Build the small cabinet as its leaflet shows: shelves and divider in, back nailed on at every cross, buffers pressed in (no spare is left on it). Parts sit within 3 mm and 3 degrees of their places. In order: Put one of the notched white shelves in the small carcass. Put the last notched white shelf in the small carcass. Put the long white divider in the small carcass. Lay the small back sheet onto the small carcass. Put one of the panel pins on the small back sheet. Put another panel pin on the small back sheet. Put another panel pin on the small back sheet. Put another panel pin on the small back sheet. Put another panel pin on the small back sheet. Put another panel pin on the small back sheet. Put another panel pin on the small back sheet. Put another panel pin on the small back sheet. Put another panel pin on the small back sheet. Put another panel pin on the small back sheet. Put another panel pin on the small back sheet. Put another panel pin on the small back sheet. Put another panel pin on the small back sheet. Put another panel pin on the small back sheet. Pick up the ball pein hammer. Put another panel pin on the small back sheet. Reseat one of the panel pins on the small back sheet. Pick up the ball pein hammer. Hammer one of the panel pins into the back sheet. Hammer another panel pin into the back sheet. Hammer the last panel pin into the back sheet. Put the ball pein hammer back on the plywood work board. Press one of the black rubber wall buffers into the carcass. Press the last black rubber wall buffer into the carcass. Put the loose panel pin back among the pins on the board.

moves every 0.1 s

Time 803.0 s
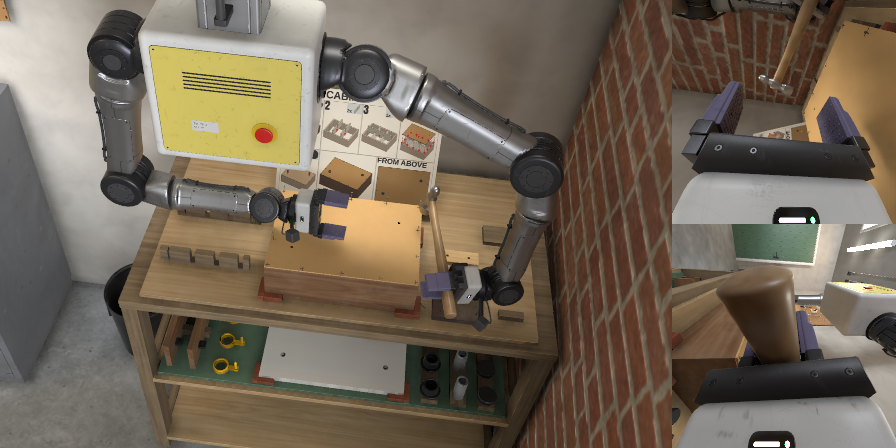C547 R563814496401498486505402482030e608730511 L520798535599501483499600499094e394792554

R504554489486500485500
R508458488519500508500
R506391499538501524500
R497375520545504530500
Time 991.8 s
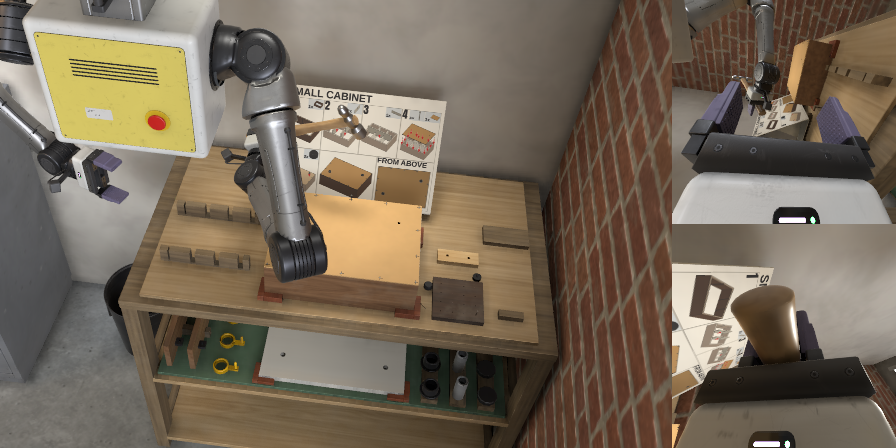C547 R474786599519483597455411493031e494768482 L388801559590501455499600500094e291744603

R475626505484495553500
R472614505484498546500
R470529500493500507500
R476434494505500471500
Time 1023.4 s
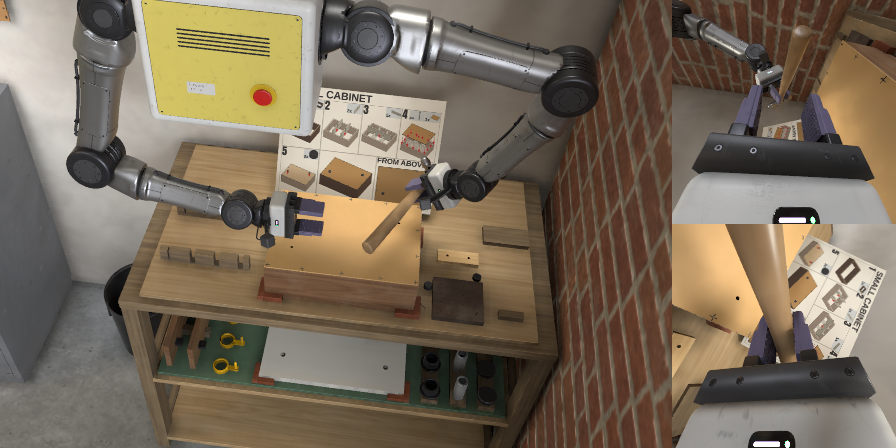C547 R561795558435563541447423535023e615689525 L507788524599500489500600500050e383768544

R539496505497506485500
R537496503499502484500
R534498502500498483500
R529503501499495483500
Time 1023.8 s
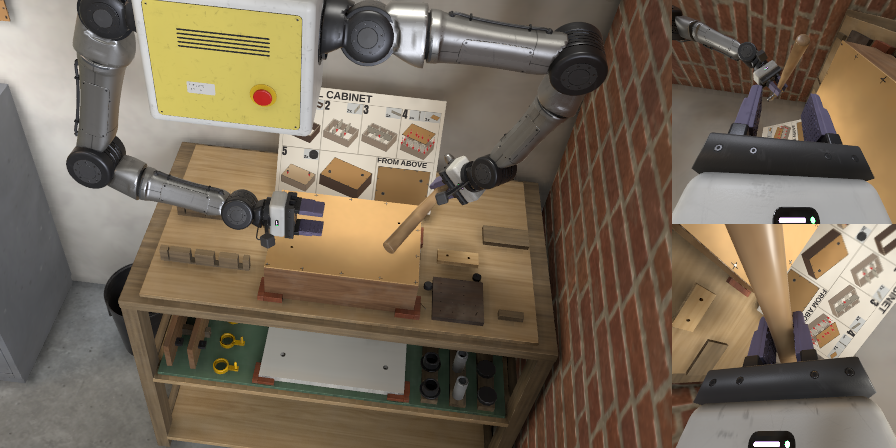C547 R576794559452577542433437540023e616680528 L507788524599500489500600500050e383768544

R525508501498492484500
R522511500497490485500
R522511501497490485500
R523509500497490485500
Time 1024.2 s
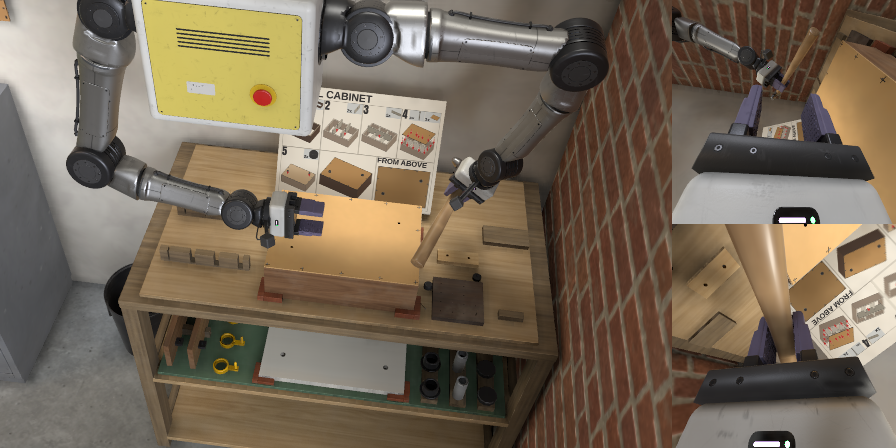C547 R585798560465588533417455532023e616679528 L507788524599501489499600500050e383768544

R523508500497490486500
R518504499497492490500
R512502500498495494500e500500494 Le499500500
R508500500499497496500e499500492 Le500500499
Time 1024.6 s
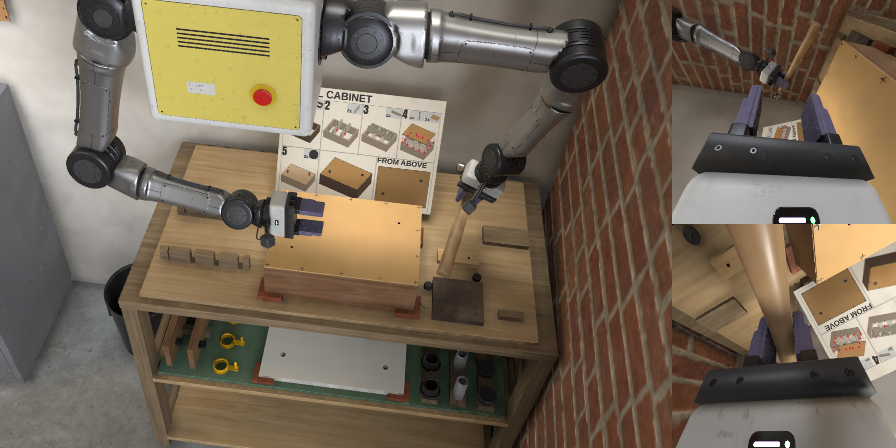C547 R592801559475593525408468524023e616679528 L507788524599500489499600500050e383768544

R507501501499498497500e499502491 Le501500499
R506500500499498496500e499501492 Le500499500
R506500500499497496500
R506500500499497496500
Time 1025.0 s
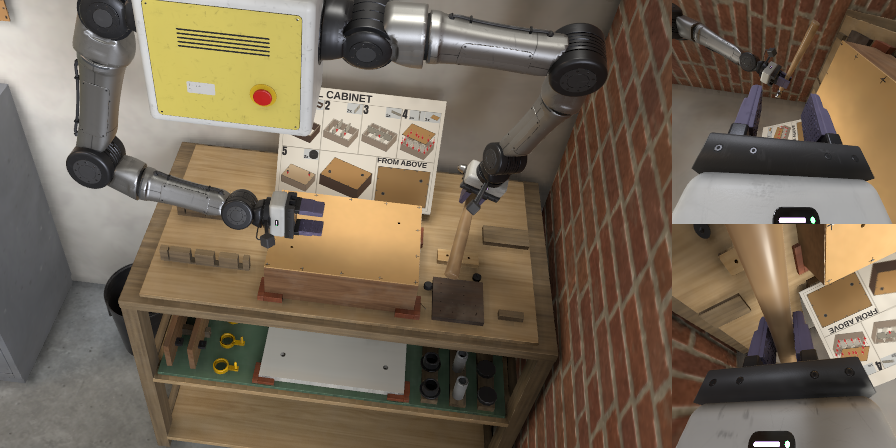C547 R594802559478595523406473521023e616680526 L507788524599500489499600500050e383768544

R507500500499498496500
R513500499498496493500
R520502499495493490500
R527502498492492488500
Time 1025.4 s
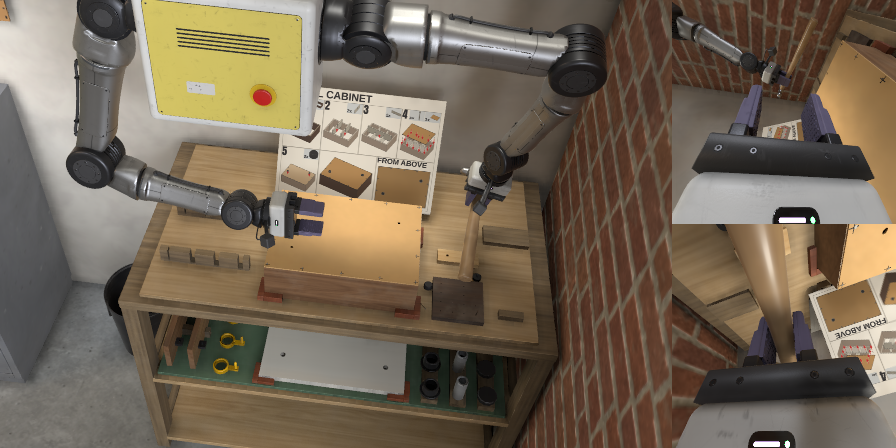C547 R598803559485597517403482515023e616680526 L507788524599501489499600500050e383768544

R529502498490495487500
R530501497489498487500
R531501497489500488500
R529512499492500492500
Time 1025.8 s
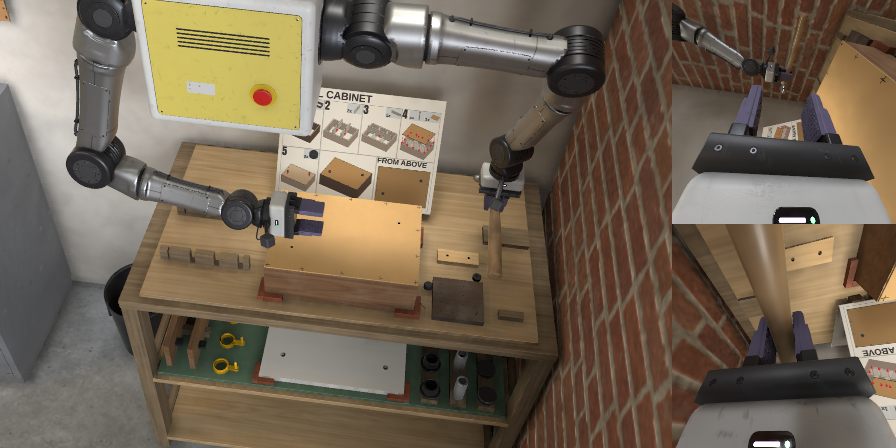C547 R610804557501600501401501512023e616682527 L507788524599501489499600500050e383768544

R525528502496500496500
R522540503e497536517
R521543504500500499500
R524542506500500499500
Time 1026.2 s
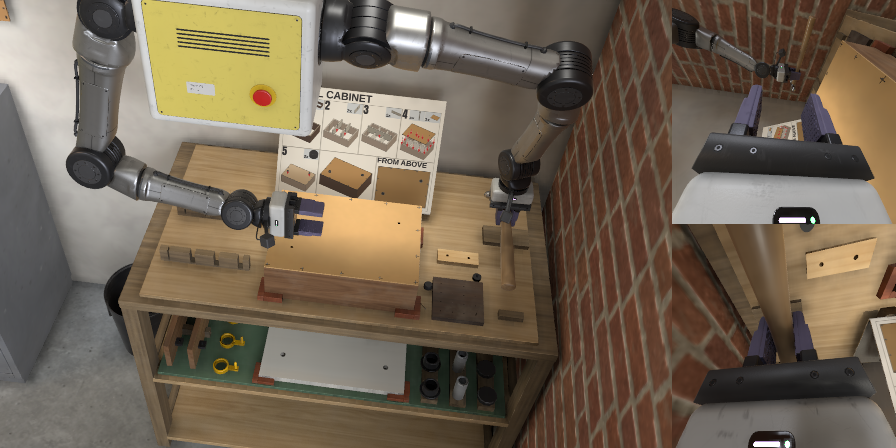C547 R620819558504600497401505512023e615695533 L507788524599501489499600500050e383768544

R522542504
R519543503
R514544502
R509538502
